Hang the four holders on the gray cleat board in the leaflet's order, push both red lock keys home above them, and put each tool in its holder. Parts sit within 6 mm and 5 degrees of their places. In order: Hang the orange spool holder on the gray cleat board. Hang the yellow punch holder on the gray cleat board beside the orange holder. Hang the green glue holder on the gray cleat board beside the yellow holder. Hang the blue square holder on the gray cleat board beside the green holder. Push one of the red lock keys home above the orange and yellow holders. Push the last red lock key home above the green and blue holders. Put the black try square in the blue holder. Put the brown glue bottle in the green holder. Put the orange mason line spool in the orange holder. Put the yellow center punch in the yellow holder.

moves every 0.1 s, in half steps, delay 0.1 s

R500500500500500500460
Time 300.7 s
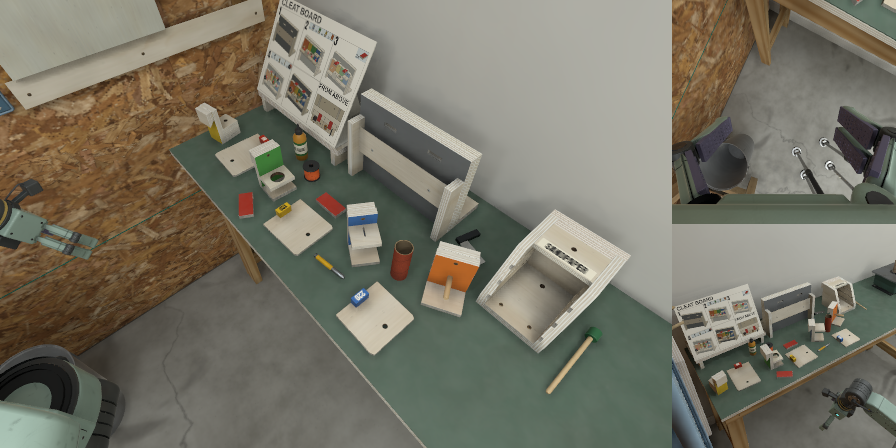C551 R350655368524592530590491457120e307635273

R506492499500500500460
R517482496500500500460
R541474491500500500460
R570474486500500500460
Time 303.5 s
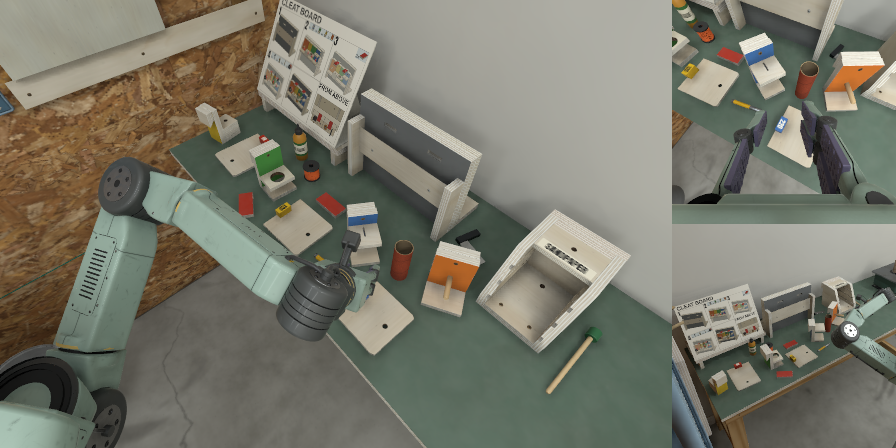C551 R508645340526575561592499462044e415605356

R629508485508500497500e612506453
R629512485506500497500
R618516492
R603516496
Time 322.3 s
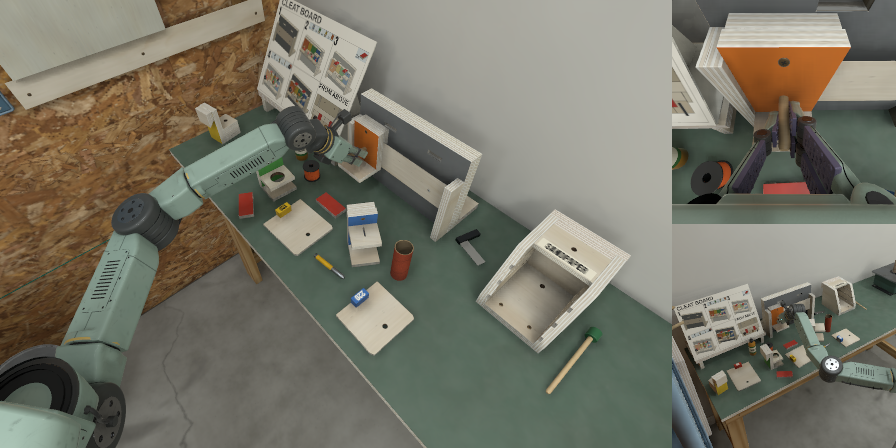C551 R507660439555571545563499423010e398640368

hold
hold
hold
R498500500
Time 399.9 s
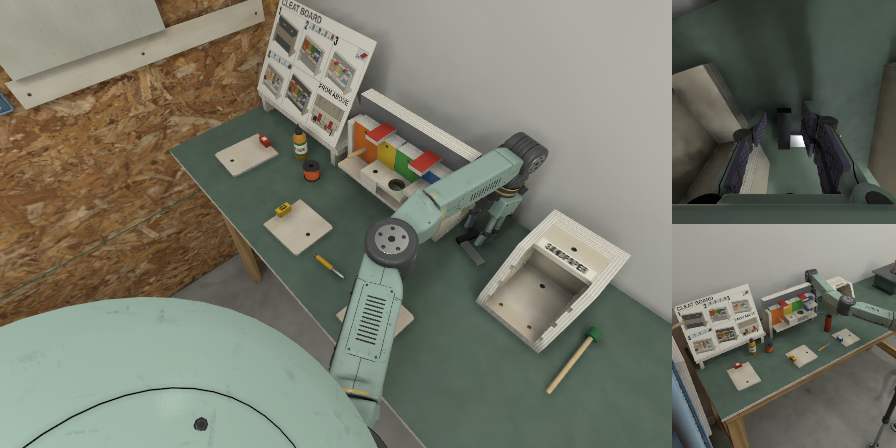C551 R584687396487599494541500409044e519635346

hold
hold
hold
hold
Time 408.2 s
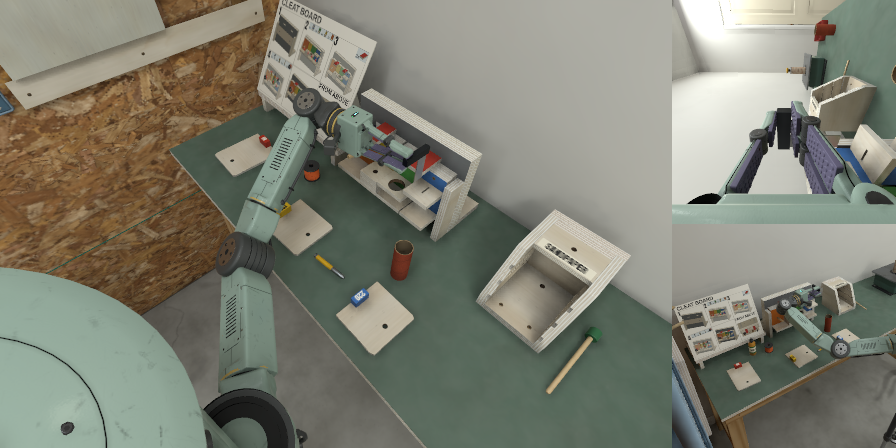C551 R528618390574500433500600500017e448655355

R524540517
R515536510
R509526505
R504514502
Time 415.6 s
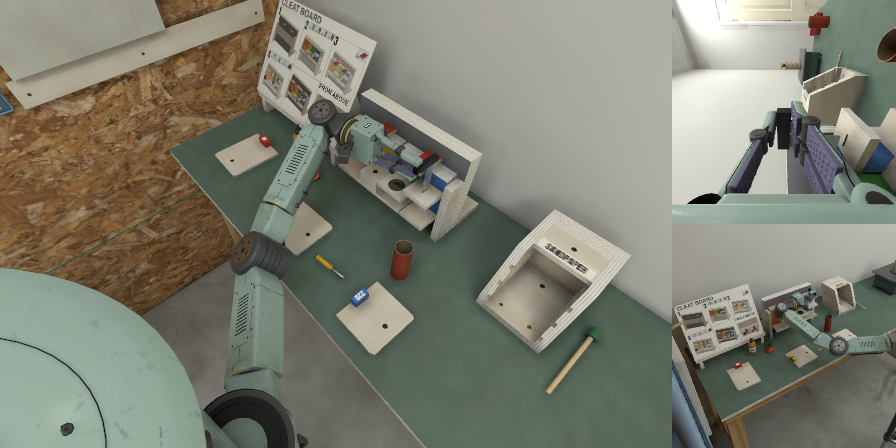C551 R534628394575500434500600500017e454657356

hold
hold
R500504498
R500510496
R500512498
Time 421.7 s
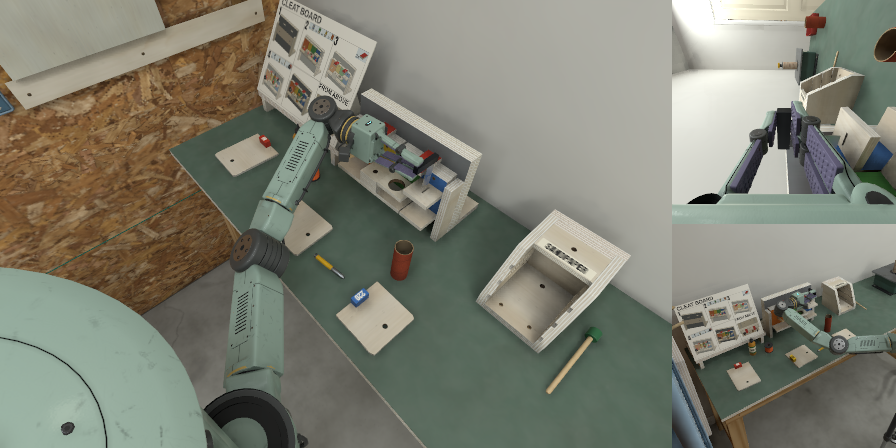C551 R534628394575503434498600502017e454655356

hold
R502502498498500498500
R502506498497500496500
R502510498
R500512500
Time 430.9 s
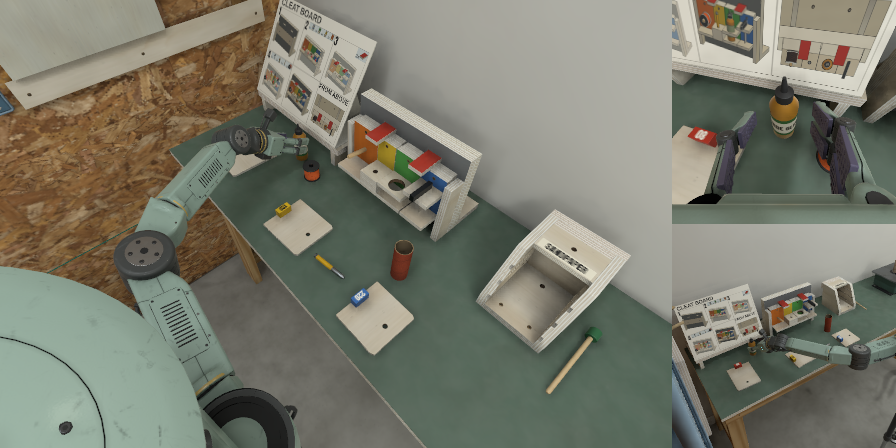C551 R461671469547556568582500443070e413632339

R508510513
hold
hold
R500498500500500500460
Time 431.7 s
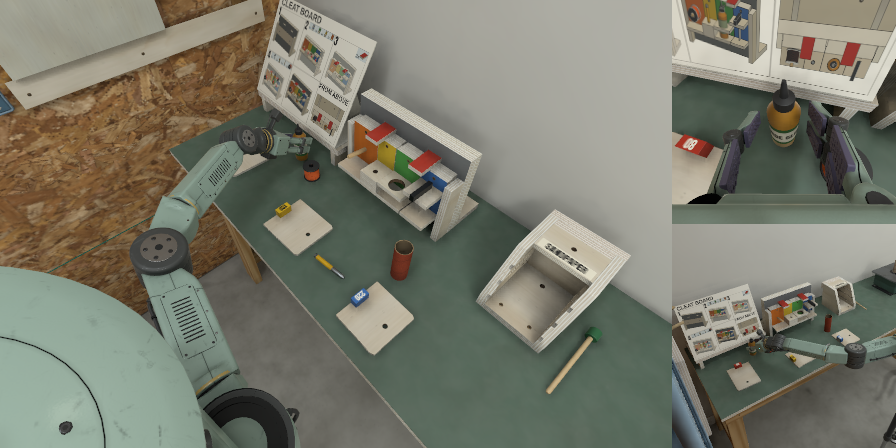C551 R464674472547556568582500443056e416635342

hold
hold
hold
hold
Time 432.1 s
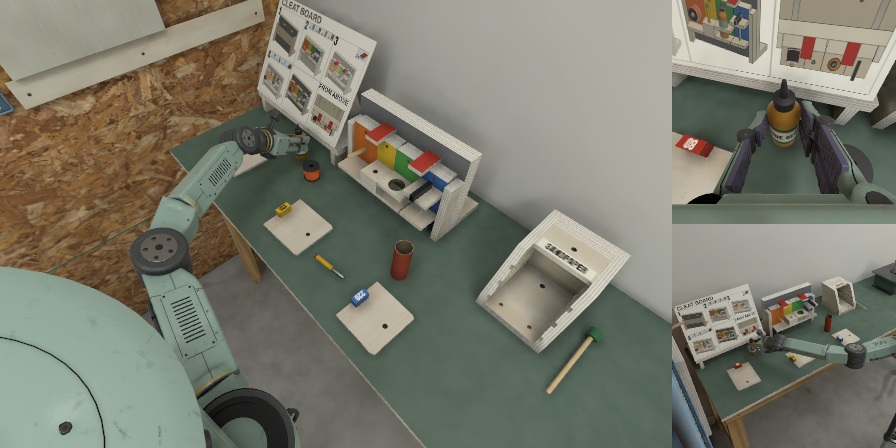C551 R463674472547556568582500443039e417635342

hold
R500498500
R500490500
R500480500
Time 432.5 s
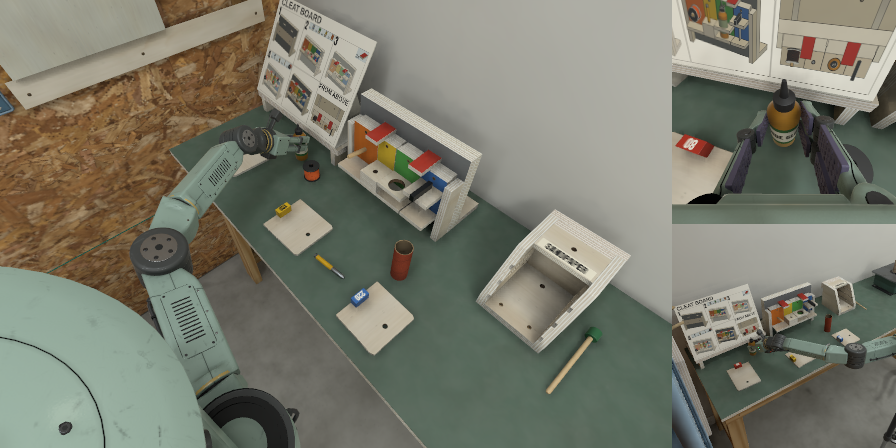C551 R463674472547556568582500443039e416635342

R500468500
R500462500
R500466500
R500476500
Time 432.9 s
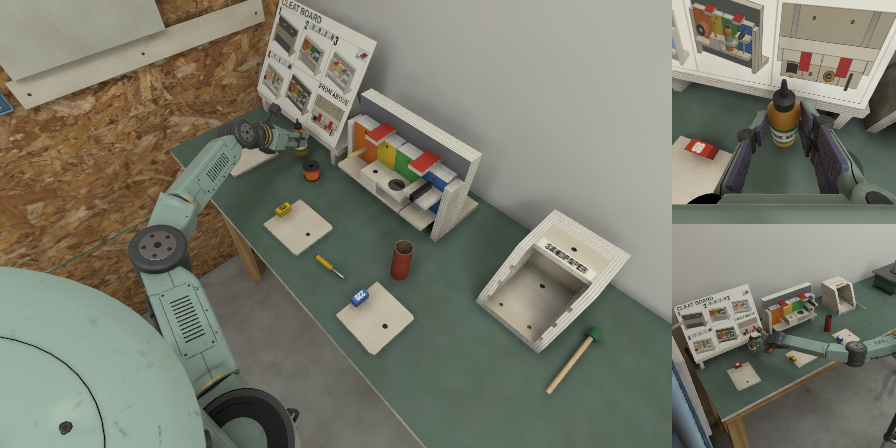C551 R464668472547556568582500443038e417632341

R500486500
hold
hold
hold
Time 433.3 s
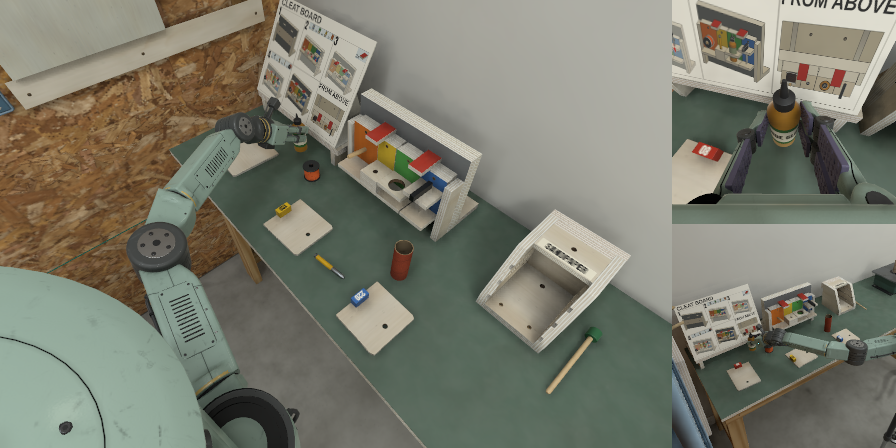C551 R464665472547556568582500443038e417630341

R499490488e491482489
R499478472
R500464448
R505456430
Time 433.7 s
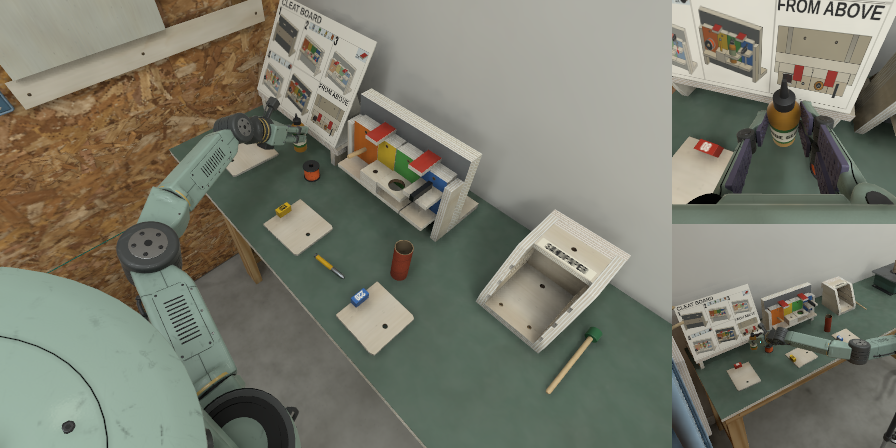C551 R464662468547556569583500444038e415627339

R511452409500504500500
R521452394498510500500e449448425
R534456385498524498500e442490432
R548460387500538496500e444530449
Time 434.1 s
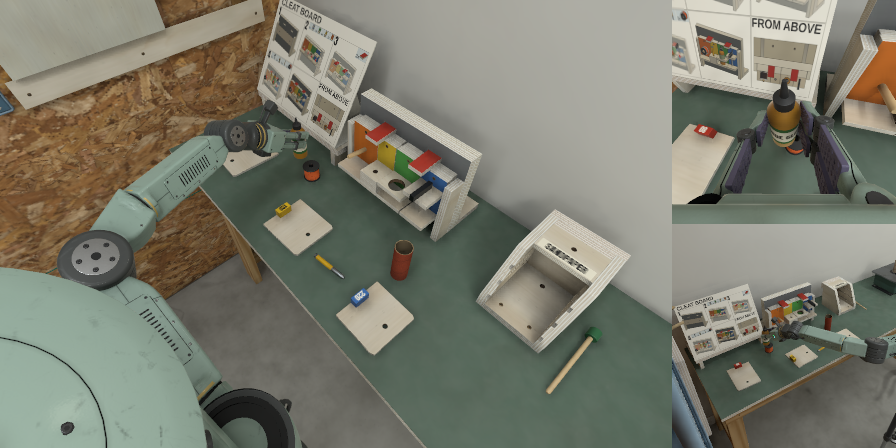C551 R467652449549556567580500440038e405614325

R559462394502550496500
R573462400502556496500
R582462409503558494500
R593466415503558494500
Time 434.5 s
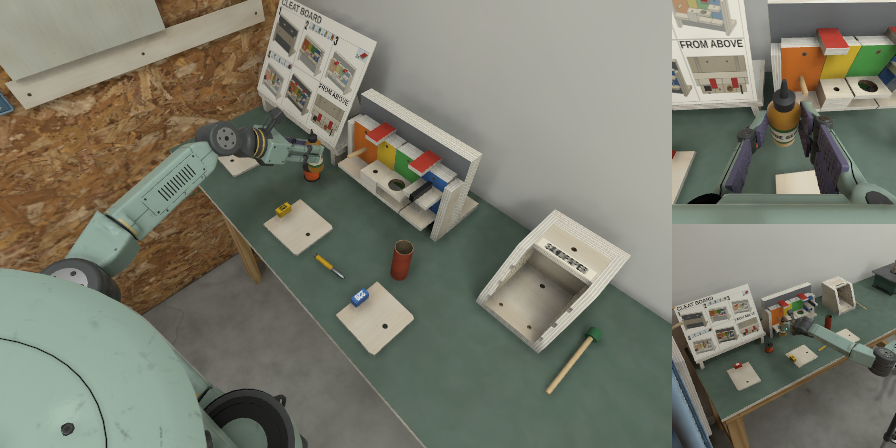C551 R479645427570554547556500417038e396621318

R602468428503554494500
R608472437500548496500e536518551
R615480452500534498500e541496545
R619488464500518498500
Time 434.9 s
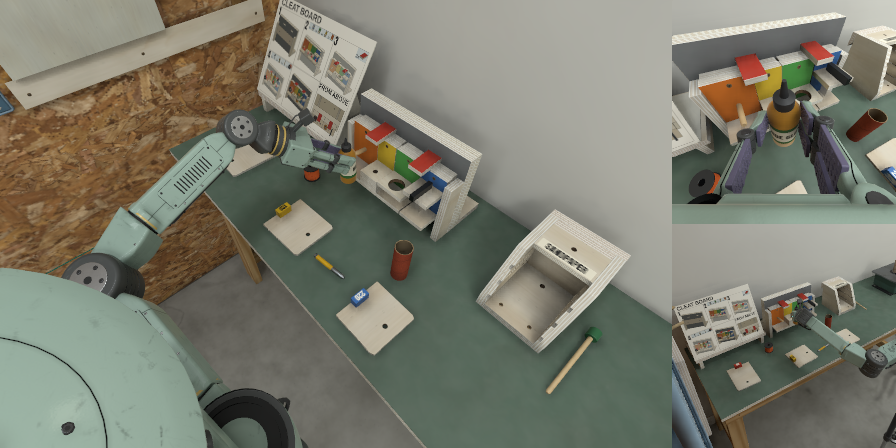C551 R500639412584551520523500403039e400628325

R607496481
R590500493
R564502500
R544504501
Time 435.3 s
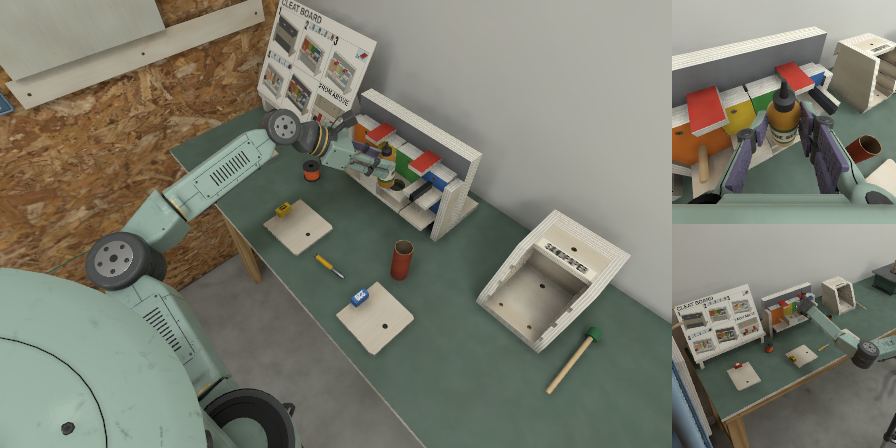C551 R521638409585551516518500402039e409624333

R522502503
hold
R500498500
hold
hold
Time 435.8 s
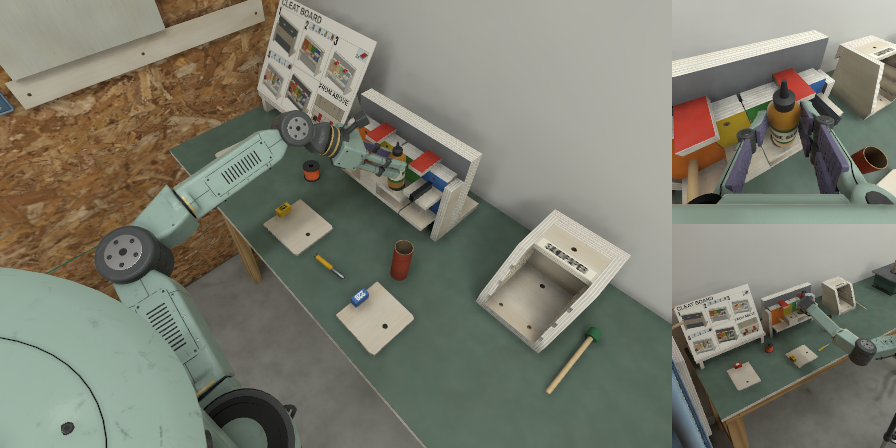C551 R526639409585551516519500402038e412624335

hold
R502506502
R505512507
R505516507500500502500
R503516504
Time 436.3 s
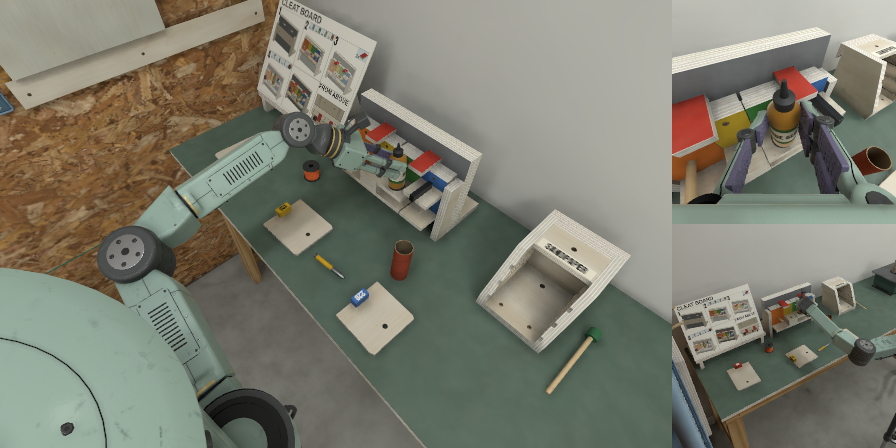C551 R526640410585551516519500402038e412624336

R502514500
R502512500
R500508500500500502500
hold
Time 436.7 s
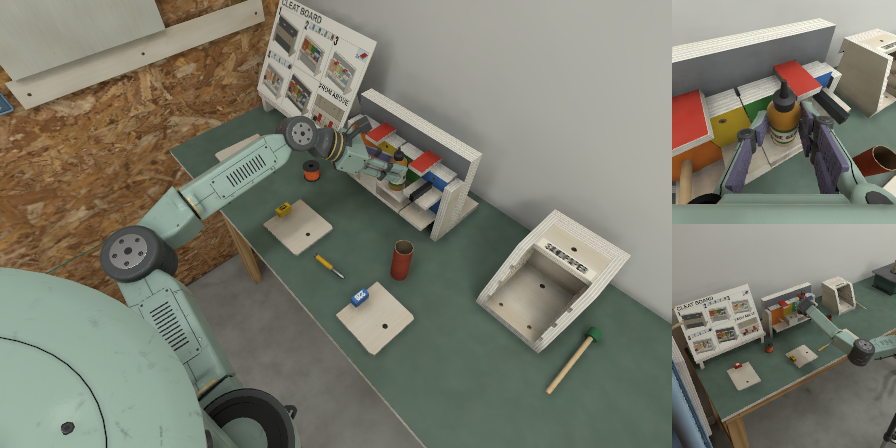C551 R527643410584552516519500402038e413625336

hold
R502508500500500502500
R504518500499500506500
R504528500499500506500
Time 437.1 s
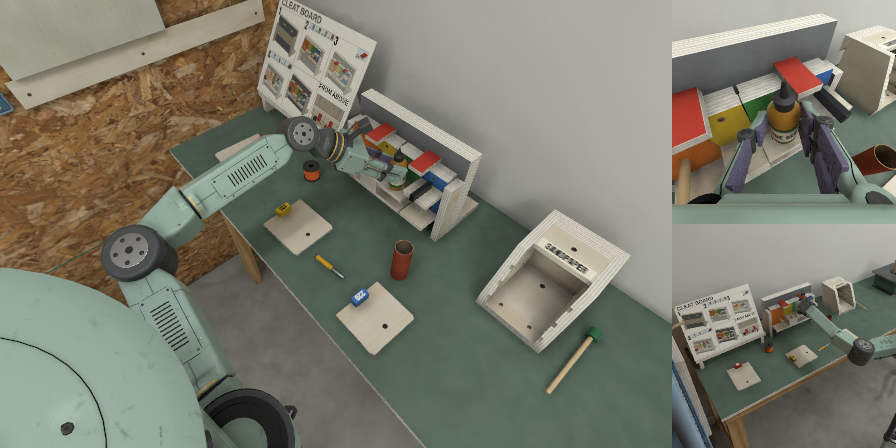C551 R527645410583553516519500402038e413625337

R502530500500500504500
R500532500
R500526500
R500516498
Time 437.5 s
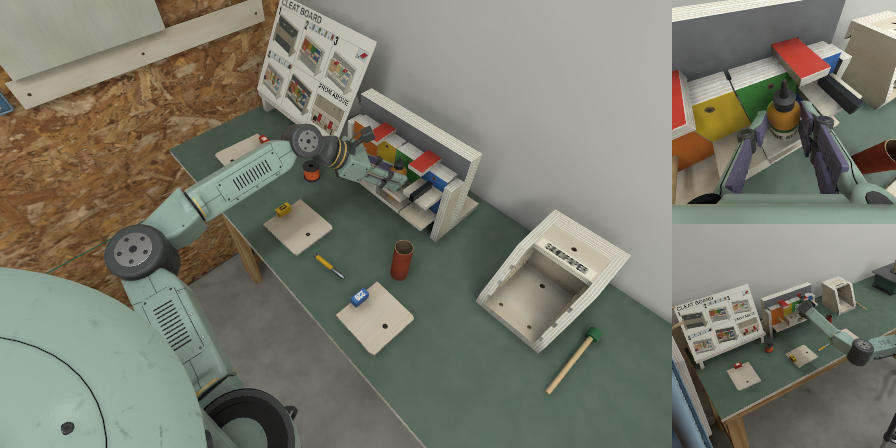C551 R527651410582555516519500402038e413626337

hold
hold
R500500500500500502515
R500500500500502502507
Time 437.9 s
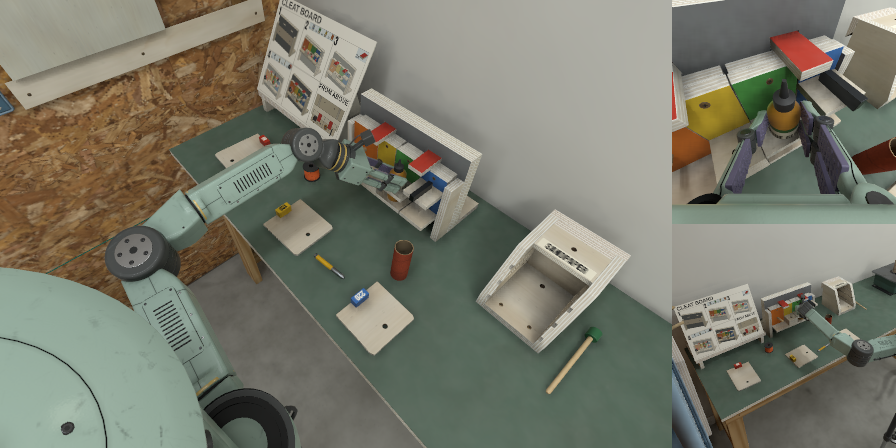C551 R528652410582555516519501402038e413627337

hold
hold
R498500500
R484496496
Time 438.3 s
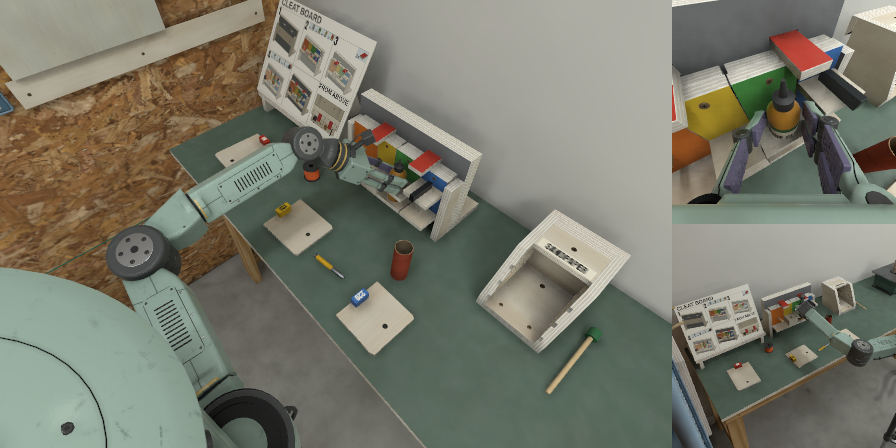C551 R528652410581556515518501402046e413627338

R466490494
R447484491
R439482489
R455488490e474522483
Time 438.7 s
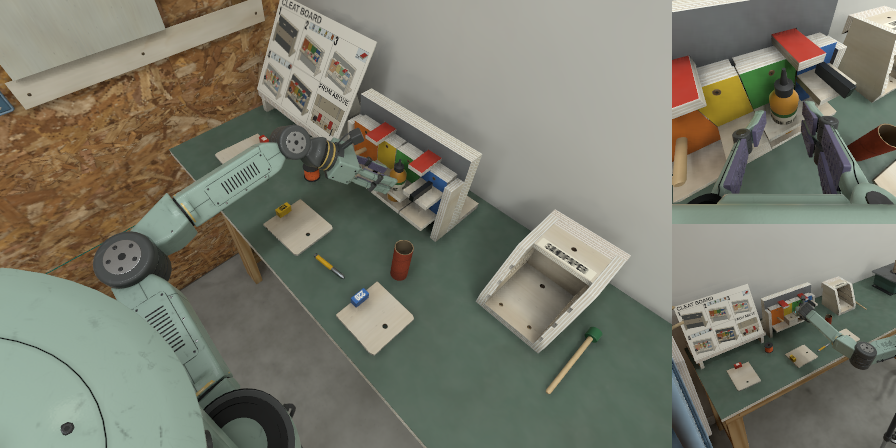C551 R520650409581556516518501402046e410627334

Re490550503
Re502570516
Re510572519
Re512574518
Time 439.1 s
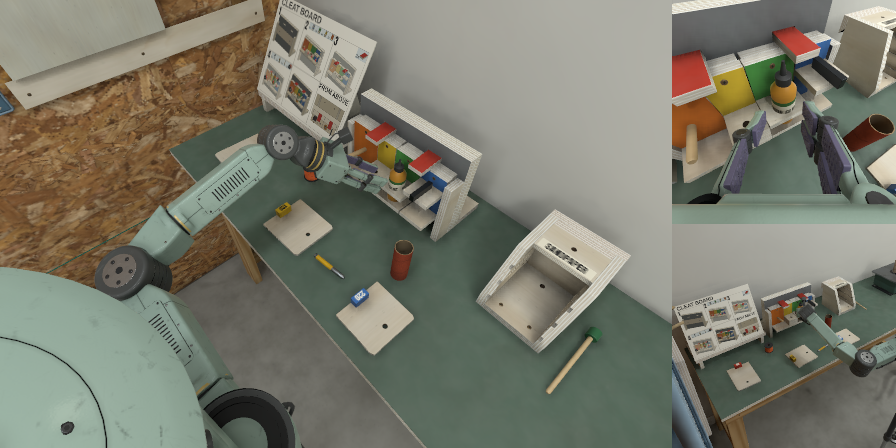C551 R516649408582556515518501402046e406635333

hold
R500500500500498500530
R480500500498488500500
R458494501498478502500
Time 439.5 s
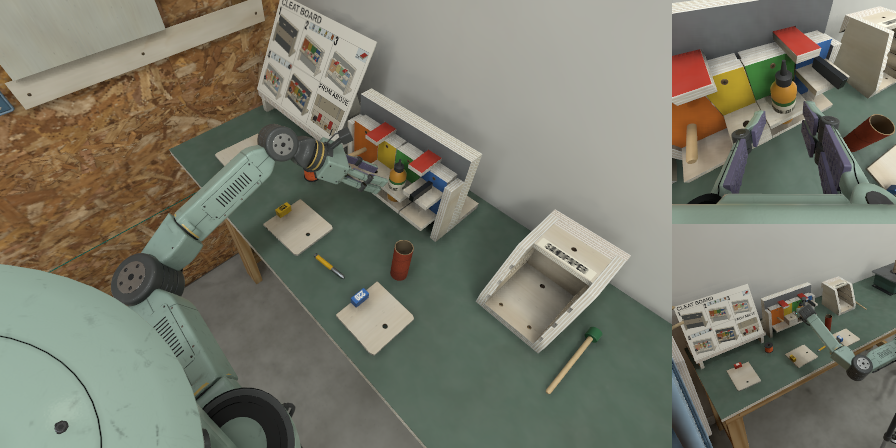C551 R515649408581556516520500402050e408645336

R439498509496466503500
R431508518495454505500
R423520533493444505500e470536468
R420528543493440505500
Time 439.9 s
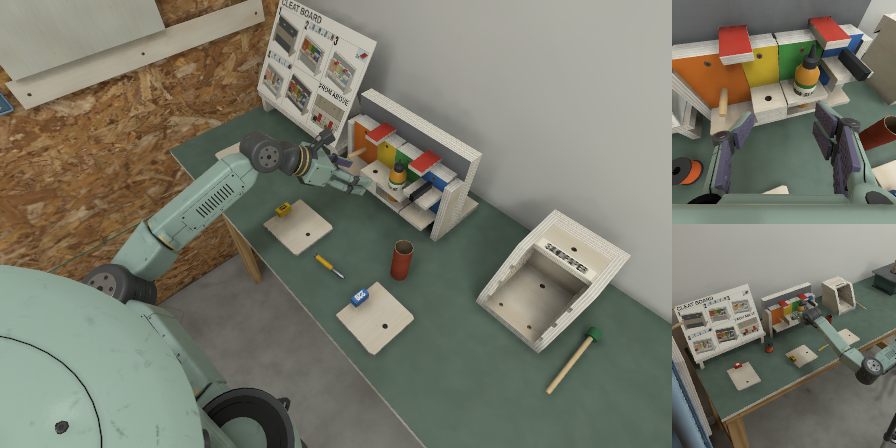C551 R503650411572559536545499411076e399639327

R419538555491436505500
R423538555493436507500
R425546557493436507500
R432550562493438507500
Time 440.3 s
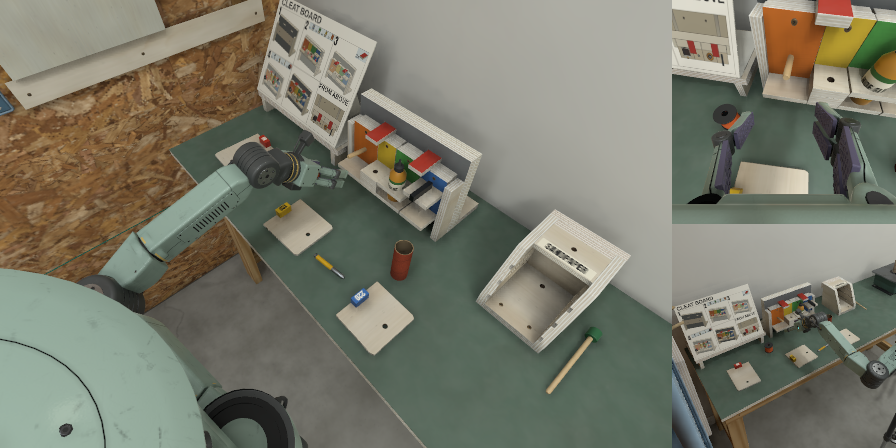C551 R486657421548564560580497440076e395640322

R444548560493444505500
R453544555495446505500
R468538544495456505500
R481532536495464505500
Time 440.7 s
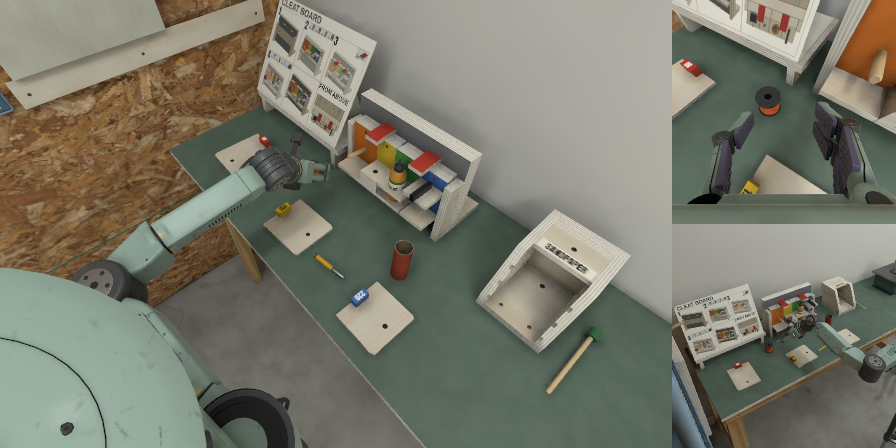C551 R475666433520568571597498475076e398634325

R491526525498474504500
R496518516500484502500
R497510508500490502500
hold
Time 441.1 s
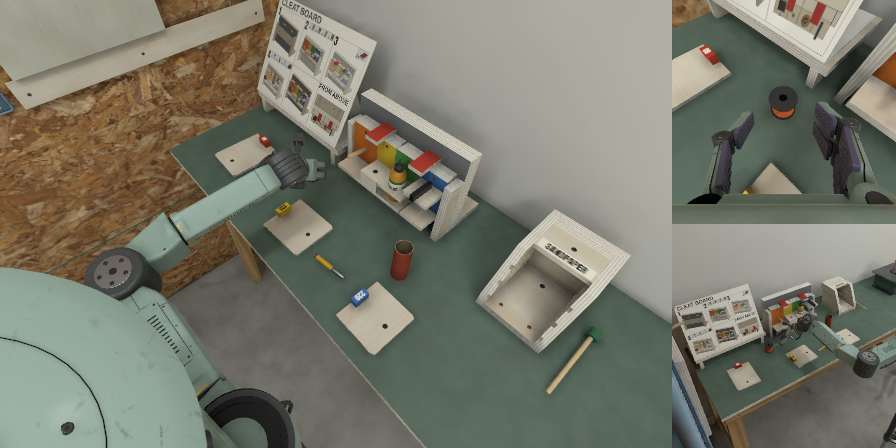C551 R473671438507569572600500491076e404633331

hold
hold
hold
R503510510498502500500
R503522523
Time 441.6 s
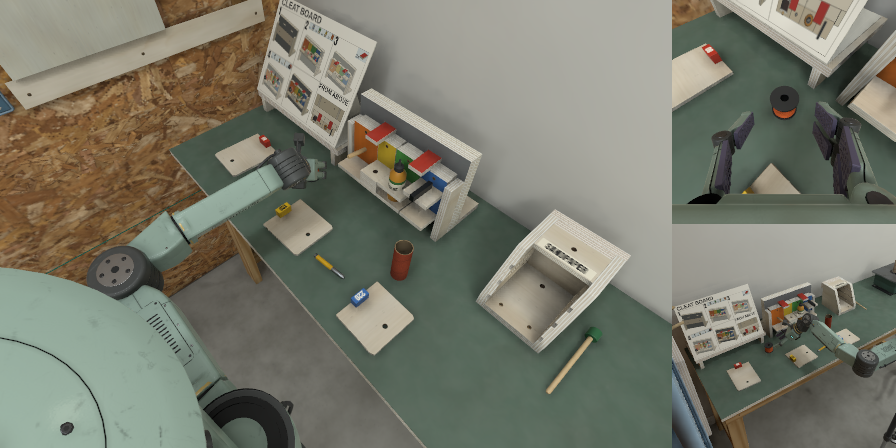C551 R473671438506569572600500492076e404633331

R504536537
R505544543
R505542543
R504534537
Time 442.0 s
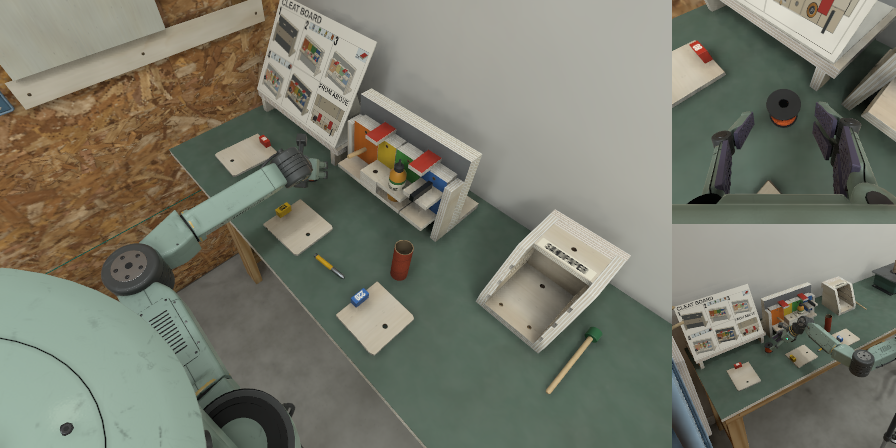C551 R474678445506570571600500491076e408637335

R501528528
R503522523
R501512512
hold
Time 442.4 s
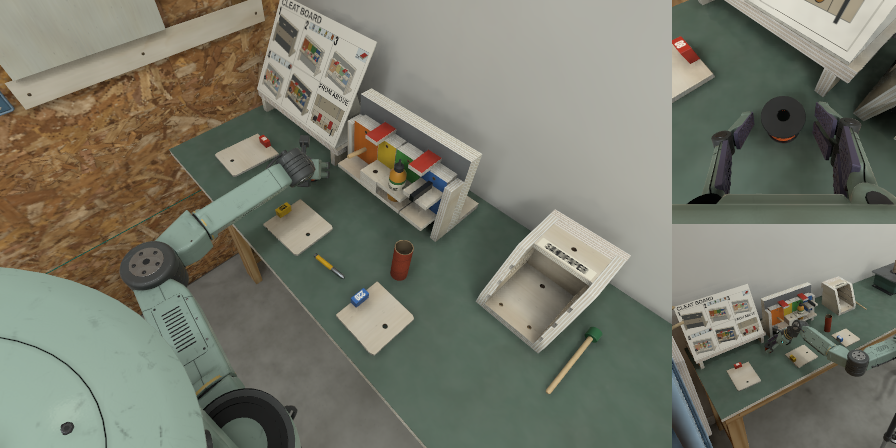C551 R475684451506570571600500491076e412641339

hold
R500500500500500500461
hold
hold
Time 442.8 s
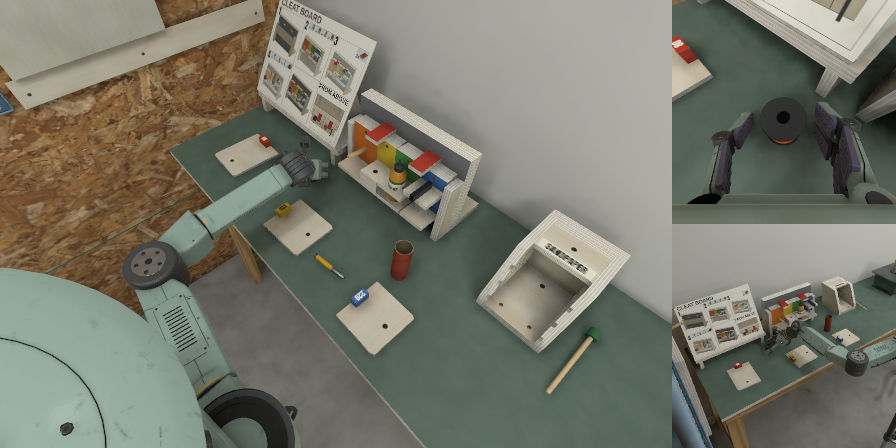C551 R475684452506570571600500491075e412641339

hold
hold
hold
hold
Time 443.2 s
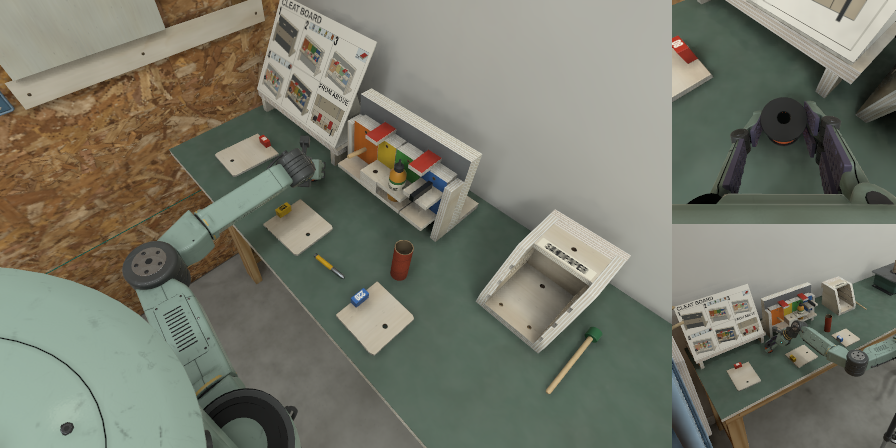C551 R475684452506570571600500491048e412641339

hold
hold
hold
R500498500
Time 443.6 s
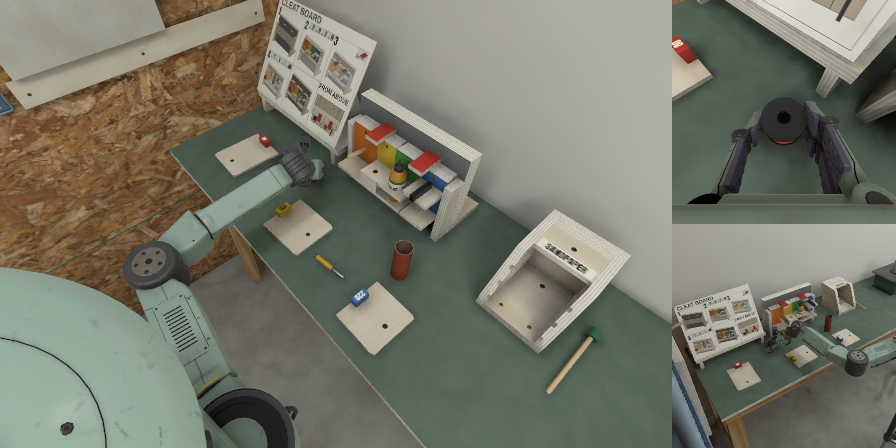C551 R475684452506570571600500491047e412641339

R500490500
R500480500
R500470500
R500464500
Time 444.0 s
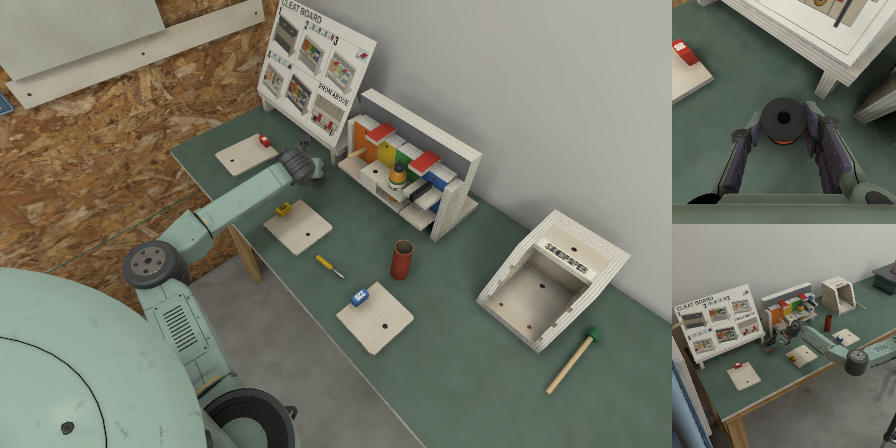C551 R475682452506570571600500491047e412640339

R500466500
R500476500
R500488500
hold
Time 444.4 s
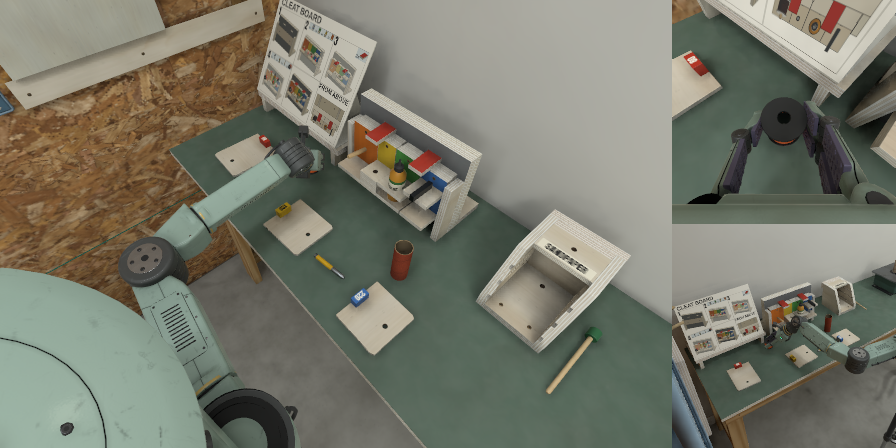C551 R475676452506570571600500491047e412637339

hold
hold
R500500500500496496500
R500500498499492490500
R502498496498488484500
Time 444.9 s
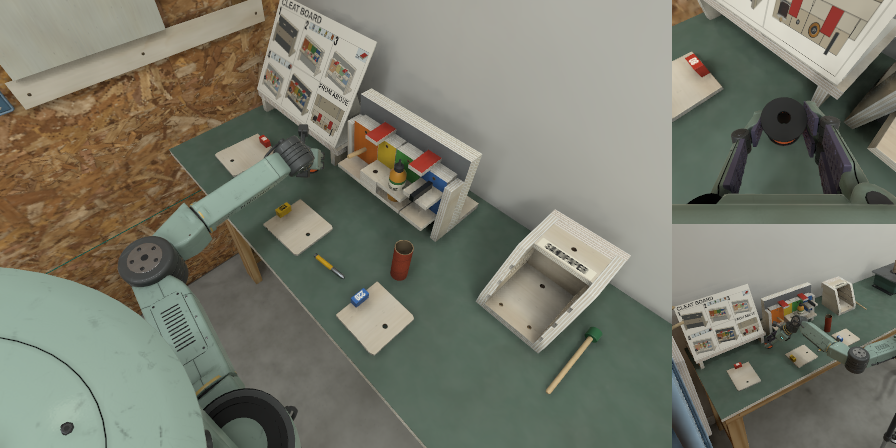C551 R475676452506570571600499492047e412637339

R502496496497484477500
R503494492495478471500
R504490486494472465500
R507486479493468461500
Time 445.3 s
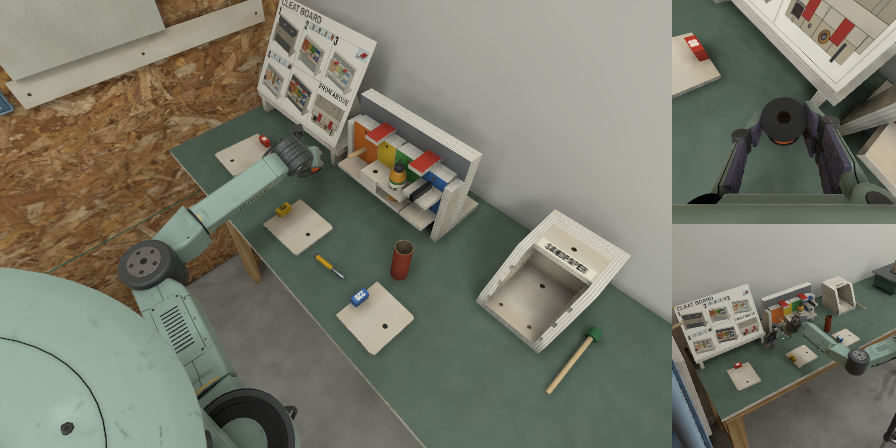C551 R475675451509570571599483504047e411640339

R510480471491464455500
R512476465492462453500
R515474462490460452500
R515470460489460454500
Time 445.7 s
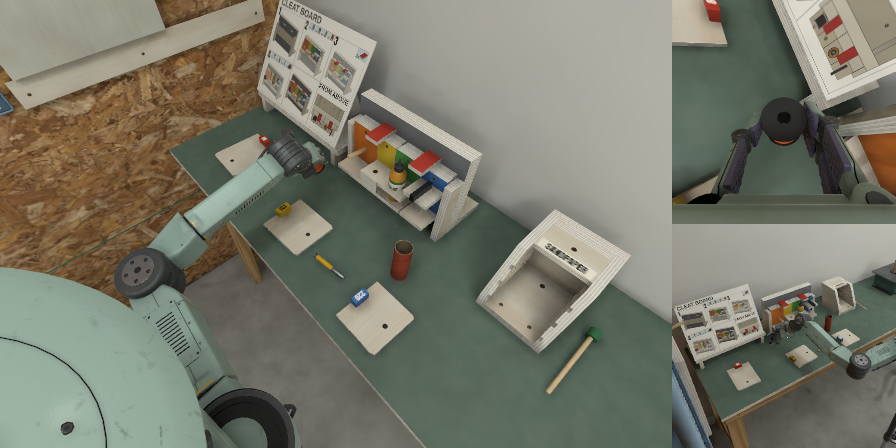C551 R477671445513571570585455529047e409643337

R517470458489460454500
R519470458489460454500
R521470458487460454500
R523470462487460456500
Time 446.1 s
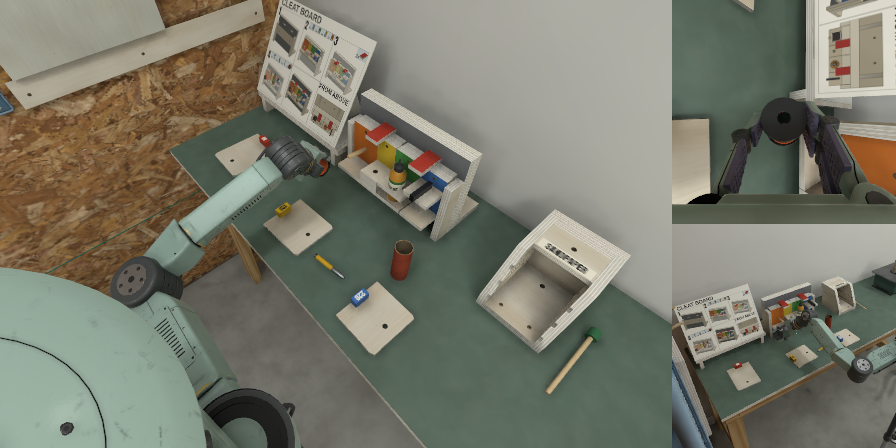C551 R480665436517571569554435553047e407647335

R522470464487460456500
R524472469487460454500e505504505
R526476471487460454500e509508507
R527480479487460456500e515512512
